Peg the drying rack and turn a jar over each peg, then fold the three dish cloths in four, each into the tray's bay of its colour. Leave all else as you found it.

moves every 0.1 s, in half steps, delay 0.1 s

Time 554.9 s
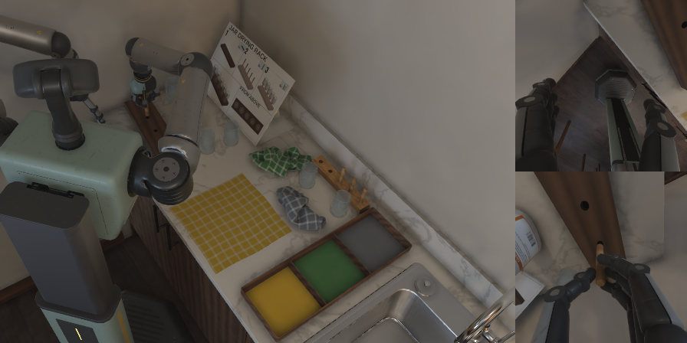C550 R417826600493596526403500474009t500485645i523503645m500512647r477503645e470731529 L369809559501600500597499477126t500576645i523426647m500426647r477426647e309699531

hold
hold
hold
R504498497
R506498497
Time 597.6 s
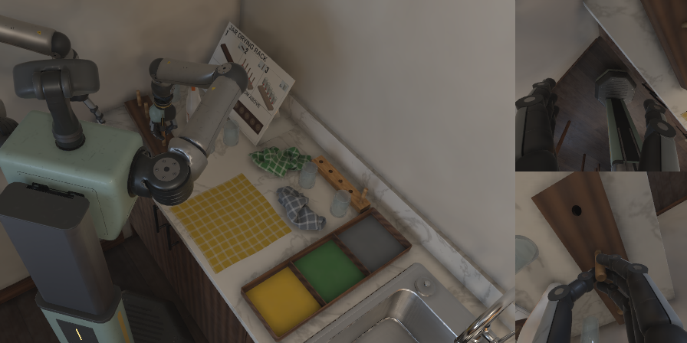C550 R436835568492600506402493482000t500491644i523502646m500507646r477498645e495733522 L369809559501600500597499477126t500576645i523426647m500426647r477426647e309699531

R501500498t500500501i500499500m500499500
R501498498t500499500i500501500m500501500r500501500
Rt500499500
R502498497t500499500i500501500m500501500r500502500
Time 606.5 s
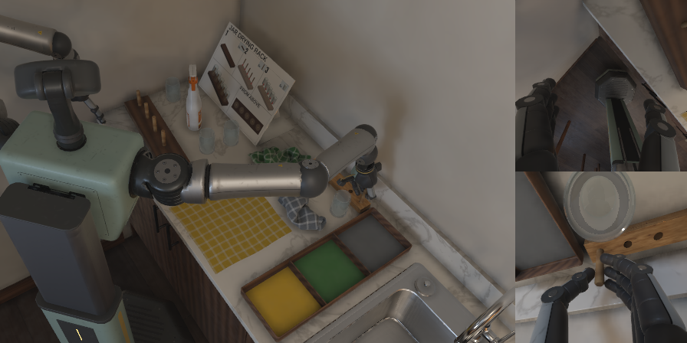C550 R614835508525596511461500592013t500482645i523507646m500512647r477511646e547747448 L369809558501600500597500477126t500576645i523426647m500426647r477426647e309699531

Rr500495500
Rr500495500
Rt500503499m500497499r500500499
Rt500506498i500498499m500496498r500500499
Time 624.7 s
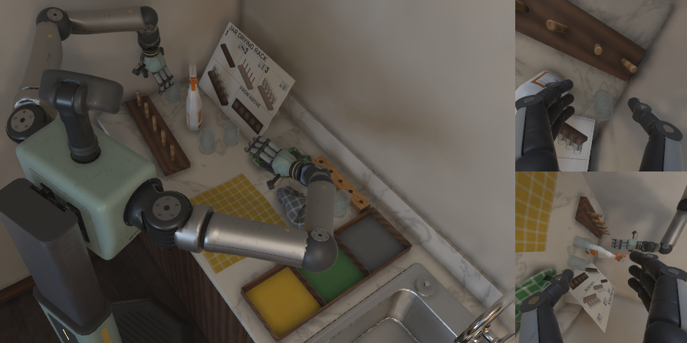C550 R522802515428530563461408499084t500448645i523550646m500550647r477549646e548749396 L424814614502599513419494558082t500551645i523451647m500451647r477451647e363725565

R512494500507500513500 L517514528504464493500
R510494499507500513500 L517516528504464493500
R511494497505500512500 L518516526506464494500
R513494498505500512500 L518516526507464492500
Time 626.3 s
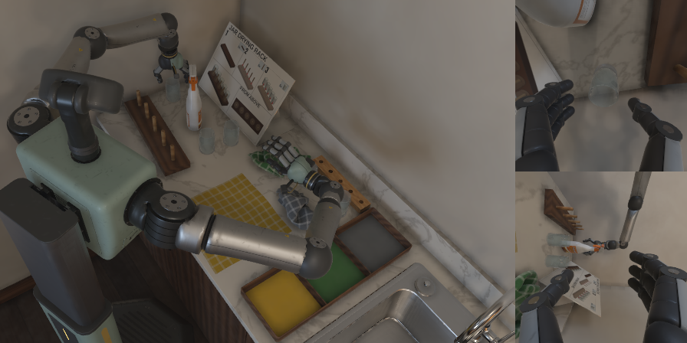C550 R531799514423499564490402486084t500448645i523550646m500550647r477549646e547763400 L437826635501597524404508474082t500551645i523451647m500451647r477451647e385740565

hold
hold
hold
R496498500
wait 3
L496504500
L495510502
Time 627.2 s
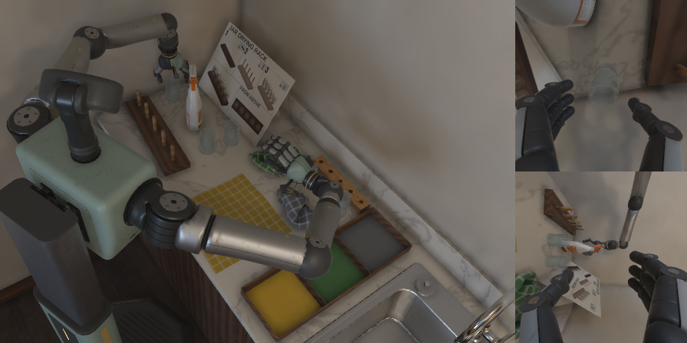C550 R531799515423499564490402486084t500448645i523550646m500550647r477549646e547763400 L437826635502597524404508474082t500551645i523451647m500451647r477451647e385740566

L494516503
L493518505
L493522505
L494524503
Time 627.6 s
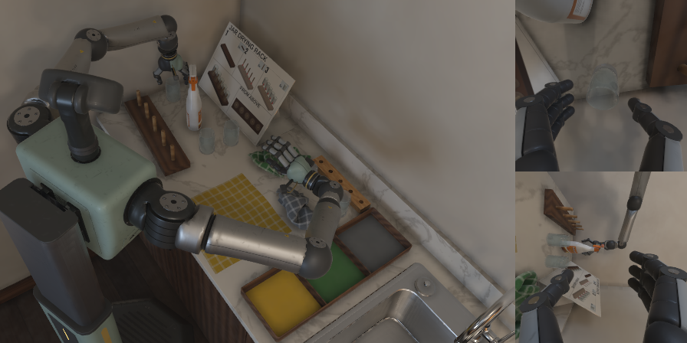C550 R531799515423499564490402486084t500448645i523550646m500550647r477549646e547763400 L437829636502597524404508474082t500551645i523451647m500451647r477451647e386742566

L496524500
L497522498
L497520498
L497516498
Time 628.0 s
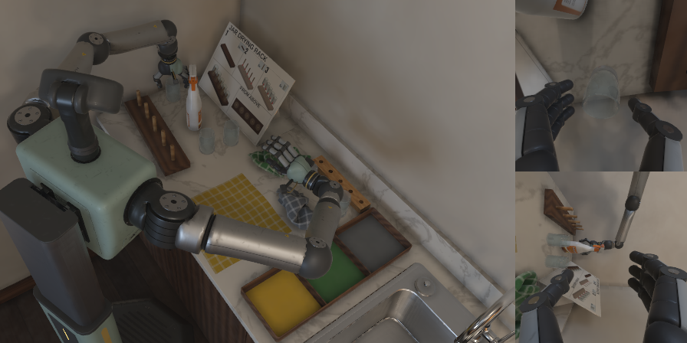C550 R531799515423499564490402486084t500448645i523550646m500550647r477549646e547763400 L436835637501597524404508474082t500551645i523451647m500451647r477451647e387746566

L497510496
L497506496
L497504498
hold
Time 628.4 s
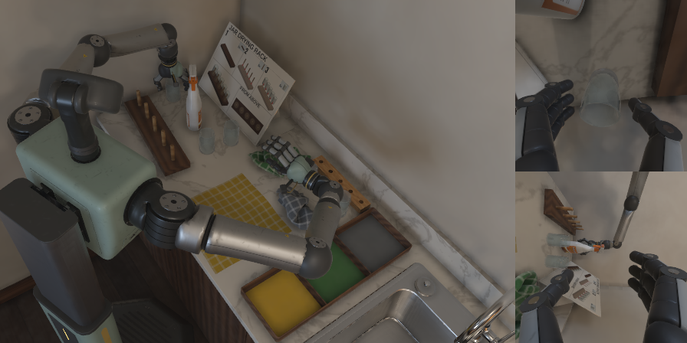C550 R531799515423499564490402486084t500448645i523550646m500550647r477549646e547763400 L436838637501597524404508474082t500551645i523451647m500451647r477451647e387747566

hold
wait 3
L495498497
hold
hold
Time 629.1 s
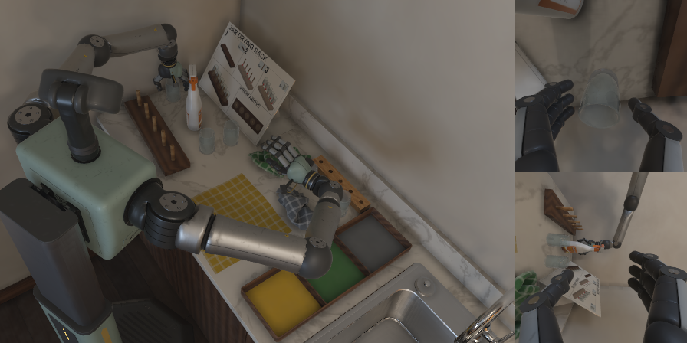C550 R531799514423499564490402486084t500448645i523550646m500550647r477549646e547763400 L436838637501597524404508474082t500551645i523451647m500451647r477451647e387748566

L497498496
hold
Lt500498500i500502500m500502500r500502500
L497498498t500494500i500505500m500505500r500505500
hold
Lt500496500i500505500m500505500r500505500
Li500505500m500505500r500505500
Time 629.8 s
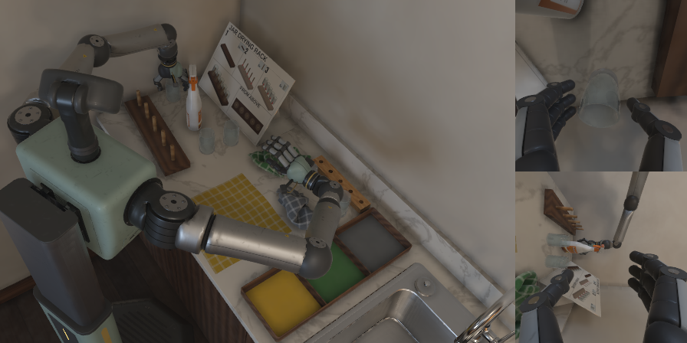C550 R531799515423499564490402486084t500448645i523550646m500550647r477549646e547763400 L436838637501597524404508474075t500547645i523455647m500455647r477455647e387748566

Lt500499500i500505500m500505500r500505500
Lt500498500i500505500m500505500r500505500
Lt500496500i500505500m500505500r500505500
Lt500495500i500505500m500505500r500505500
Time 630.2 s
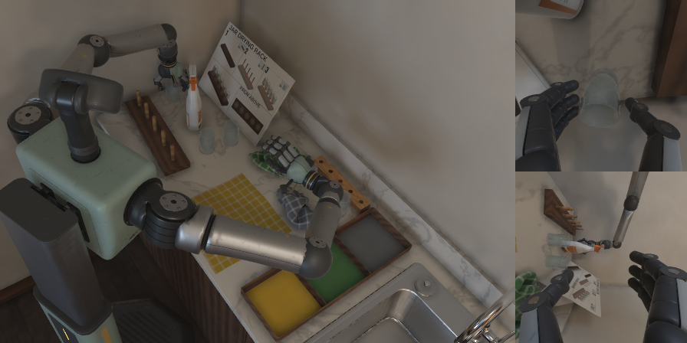C550 R531799515423499564490402486084t500448645i523550646m500550647r477549646e547763400 L436838637501597524404508474068t500545645i523460647m500460647r477460647e387748566

Lt500495500i500505500m500505500r500505500
Lt500495500i500505500m500505500r500505500
Lt500495500i500505500m500505500r500505500
Lt500495500i500505500m500499500r500505500
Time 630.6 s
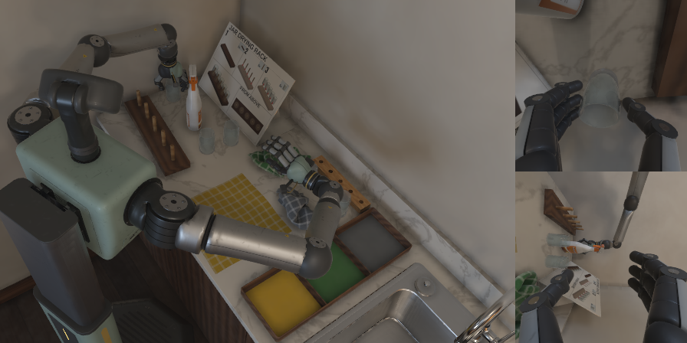C550 R531799515423499564490402486084t500448645i523550646m500550647r477549646e547763400 L436838637502597524404508474058t500540645i523466647m500465647r477466647e387748566

Lt500495500i500505500m500499500r500505500
Lt500495500i500505500m500498500r500505500
Lt500501500i500505500r500505500
Lt500501500i500505500r500501500
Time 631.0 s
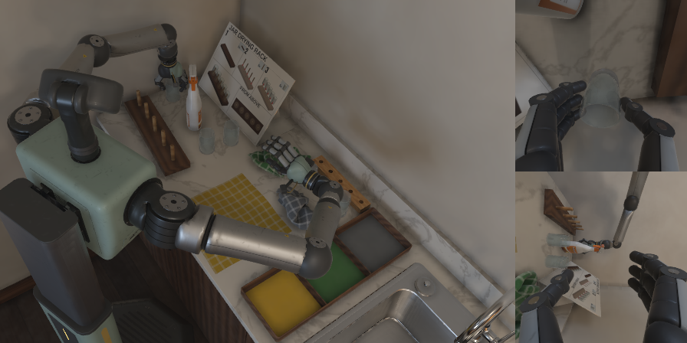C550 R531799514423499564490402486084t500448645i523550646m500550647r477549646e547763400 L436838637501597524404508474055t500536645i523471647m500464647r477470647e387748566

Li500505500
Li500505500
Li500505500
Li500505500
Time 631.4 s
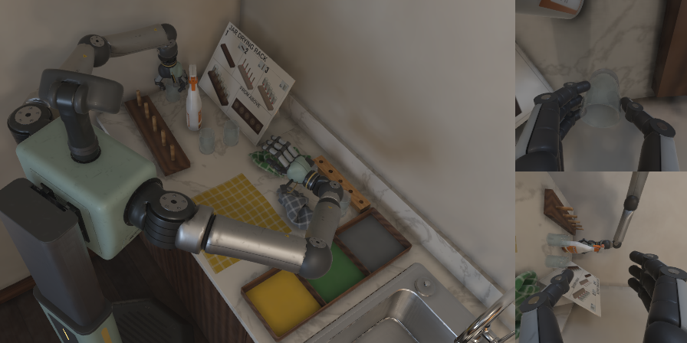C550 R531799515423499564490402486084t500448645i523550646m500550647r477549646e547763400 L436838637501597524404508474056t500538645i523476647m500464647r477471647e387748566

Li500505500
Lt500498500i500501500m500501500r500502500
Lt500492499i500502499m500504500r500504499
Lt500487498i500504498m500506499r500506499
Lt500486497i500506498m500507499r500507498
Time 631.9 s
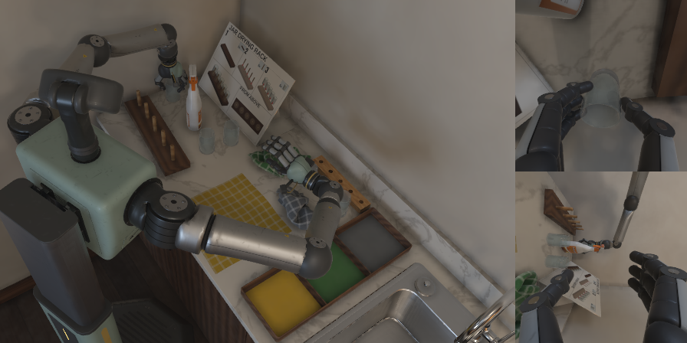C550 R531799514423499564490402486084t500448645i523550646m500550647r477549646e547763400 L436838637501597524404508474053t500536645i523479647m500466647r477472647e387748566

Lt500486497i500508498m500507499r500508498
Lm500507499r500509498
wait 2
L497488498
L497478498
L497464496
L497454496
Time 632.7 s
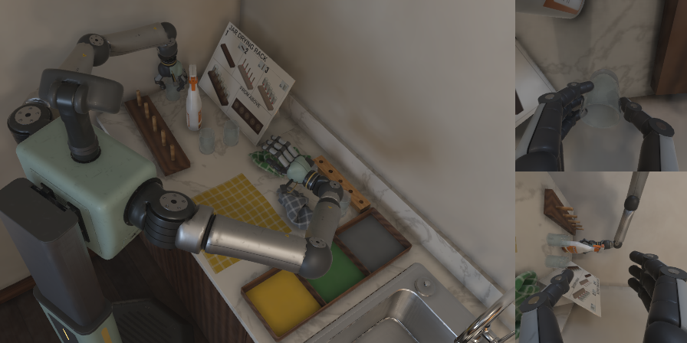C550 R531799515423499564490402486084t500448645i523550646m500550647r477549646e547763400 L436836637501597524404508474051t500535645i523480647m500466647r477472646e387746566

L497442498
L495434497
L496422495e508460493
L493416492e505452491
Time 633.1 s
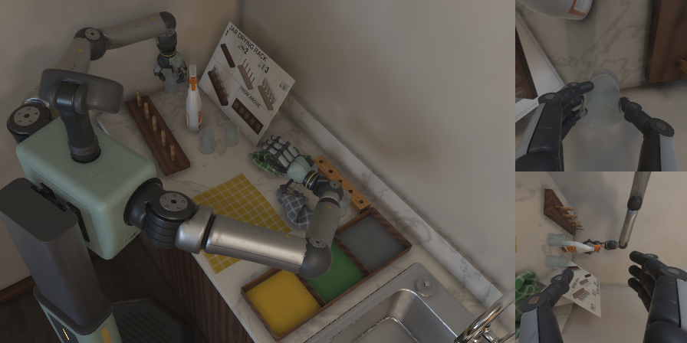C550 R531799515423499564490402486084t500448645i523550646m500550647r477549646e547763400 L436822637502597524404508474051t500535645i523480647m500466647r477472646e385738565

L484422475e475450495
L473434455e448448498
L463460436e432452498
L457484425e427462496
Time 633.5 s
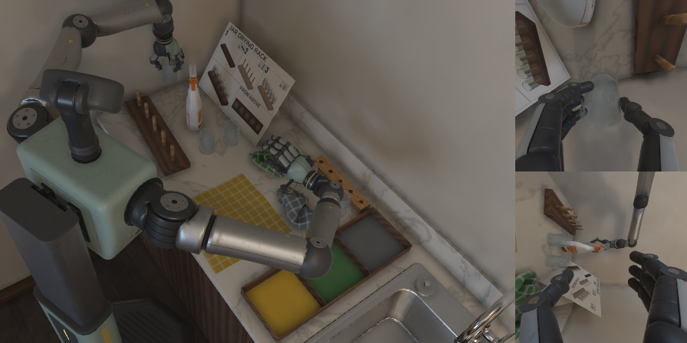C550 R531799514423499564490402486084t500448645i523550646m500550647r477549646e547763400 L433807630502597525404508474051t500535645i523480647m500466647r477472646e373726565

L456494420e427476496
L456496420e433480492
L460496420e441480490
L465496419498500499500e449486489
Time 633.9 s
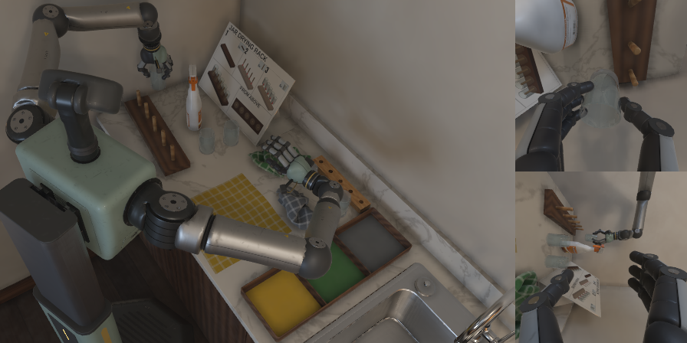C550 R531799515423499564490402486084t500448645i523550646m500550647r477549646e547763400 L424806613502597525404509474051t500535645i523480647m500466647r477472646e356720562

L481494416497500496500e458494493
L500492415496500495500e473494494
L519492417495502493500e493480492
L532494419494502490500e505478491
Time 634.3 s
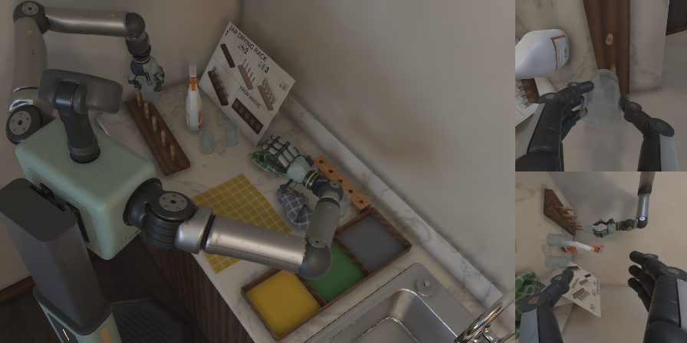C550 R531799515423499564490402486084t500448645i523550646m500550647r477549646e547763400 L421805596504597524404511474051t500535645i523481647m500466647r477472646e349719561

L539492423494502490500e509488496
L540492421494504490500e512494500
L539490423494504490500e513494501
L539492423495502488500e515496502
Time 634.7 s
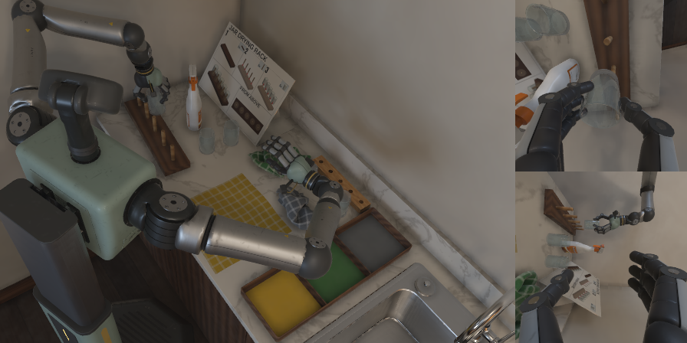C550 R531799515423499564490402486084t500448645i523550646m500550647r477549646e547763400 L430803579512597520405517476051t500535645i523481647m500466647r477472646e350715560

L539492423493502487500e520498502
L537492429494502490500e521496503
L522494457497502494500e515498502
L507498483
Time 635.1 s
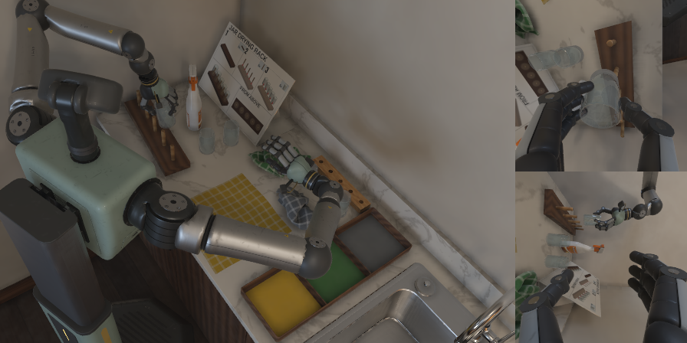C550 R531799514423499564490402486084t500448645i523550646m500550647r477549646e547763400 L439802563520596517406524476051t500535645i523481647m500466647r477472646e354714560

hold
hold
hold
L496498500
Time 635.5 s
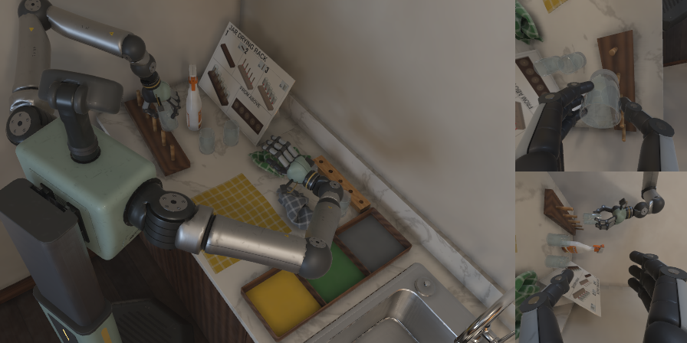C550 R531799515423499564490402486084t500448645i523550646m500550647r477549646e547763400 L441802561522596516406525477051t500535645i523481647m500466647r477472646e354714560

L511496485497502494500
L534494460494504485500
L553492447491504479500
L561492452489506475500e508514507
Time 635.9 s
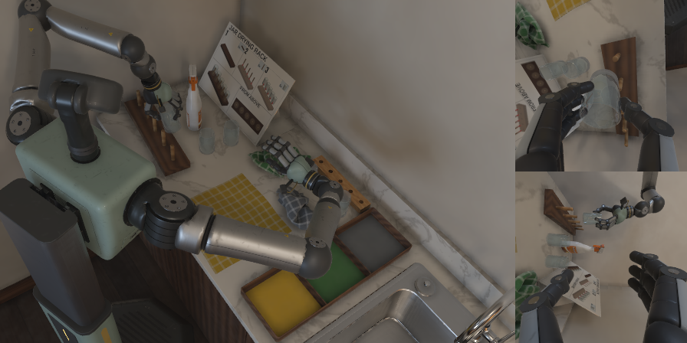C550 R531799515423499564490402486084t500448645i523550646m500550647r477549646e547763400 L445802557527595514407529477051t500535645i523481647m500466647r477472646e355715560

L564492460488508473500
L563494466489506471500
L562494468487506470500
L562494468487508470500
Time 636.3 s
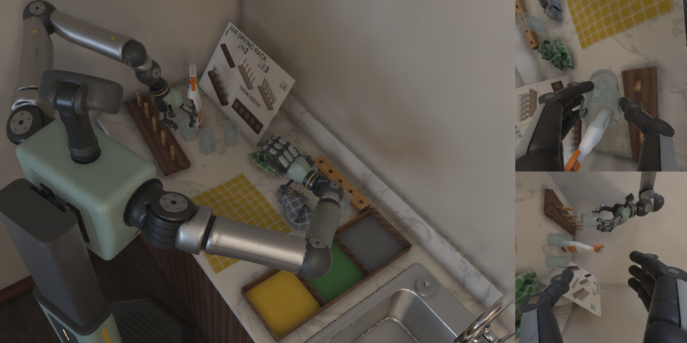C550 R531799514423499564490402486084t500448645i523550646m500550647r477549646e547763400 L459800548545589505413545479051t500535645i523481647m500466647r477472646e356720562

L562492468487508470500e508536511
L563492466487506470500e510534510
L559494469489506471500e512540511
L555496471487506470500e508544511
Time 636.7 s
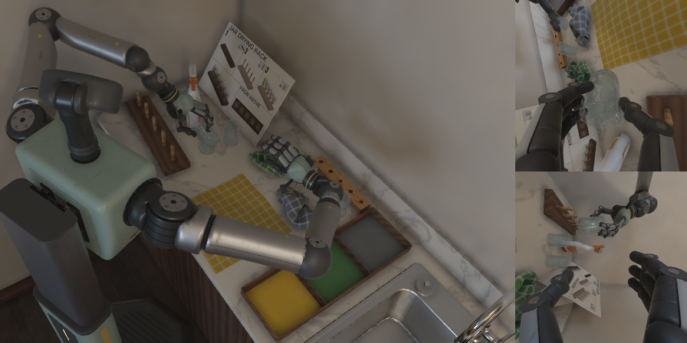C550 R531799515423499564490402486084t500448645i523550646m500550647r477549646e547763400 L474799541563577494424561478051t500535645i523481647m500466647r477472646e358727565

L548496476487508470500e501548510
L539498483487508470500
L533498486487508470500
L529498489487506470500
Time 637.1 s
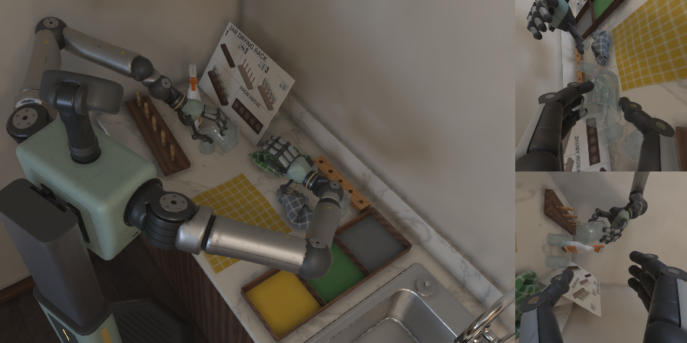C550 R531799514423499564490402486084t500448645i523550646m500550647r477549646e547763400 L487798536579559483439575475051t500535645i523481647m500466647r477472646e358740567

L527500492489506471500
L525502491489506471500
L527500492487506470500
L526500490487508470500
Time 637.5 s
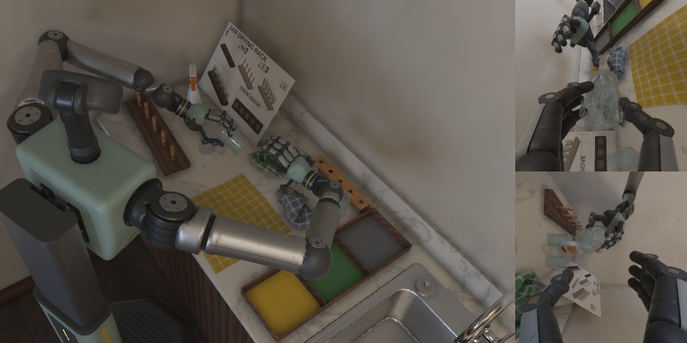C550 R531799514423499564490402486084t500448645i523550646m500550647r477549646e547763400 L493798534588542476453583472051t500535645i523481647m500466647r477472646e358749568

L526500490487508470500e520554497
L528500491487506470500e525552496
L525500491490506474500
L520500493491504479500
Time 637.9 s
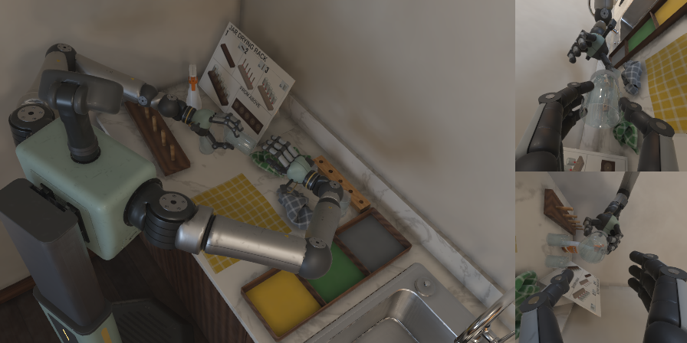C550 R531799515423499564490402486084t500448645i523550646m500550647r477549646e547763400 L500798532593519468470589466051t500535645i523481647m500467647r477472646e361761567

L515498494492504482500
L510498494494502485500
L505498496496502491500
hold
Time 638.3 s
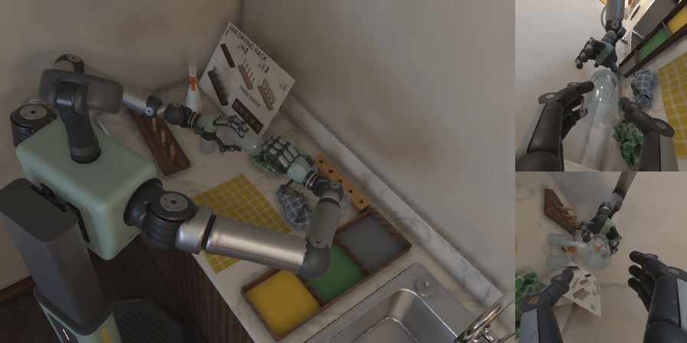C550 R531799514423499564490402486084t500448645i523550646m500550647r477549646e547763400 L505798531593505465481590462051t500535645i523481647m500467647r477472646e365769566

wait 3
L497498501
hold
L497498501
hold
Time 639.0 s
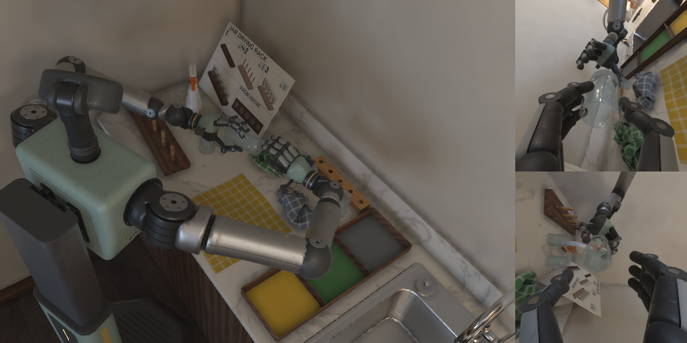C550 R531799514423499564490402486084t500448645i523550646m500550647r477549646e547763400 L505798531593503464482590461051t500535645i523481647m500467647r477472646e366770566

hold
R490502501501500503500
R483504506503500504500
R477506512
R472504517502500501500
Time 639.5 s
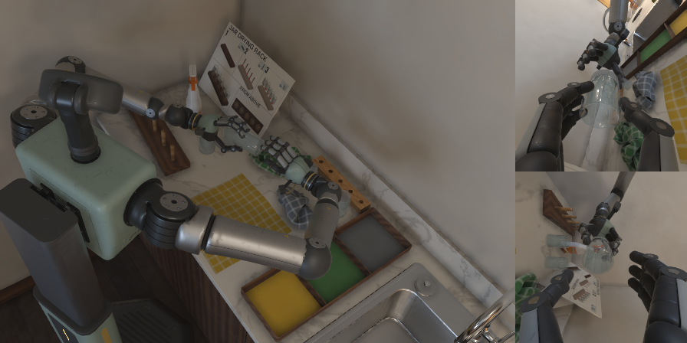C550 R530800515423497564491401485084t500448645i523550646m500550647r477549646e547764400 L505798531593503464482590461051t500535645i523481647m500467647r477472646e366770566

R469502519
R467498518502500501500e503502520
R471498516
R476498514
